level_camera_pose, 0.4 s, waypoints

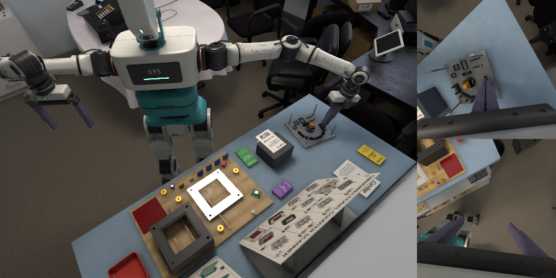R -553 624 599, 0 100 0, -100 0 1, 128. L 493 882 780, -25 97 -6, 95 26 19, 2. Base. Camera 930, -6 78 62, 100 7 0
R362656400500600500400500501128 L623720445475597494595526519002 B500500500

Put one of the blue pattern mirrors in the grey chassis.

L623720445475597494595526519013
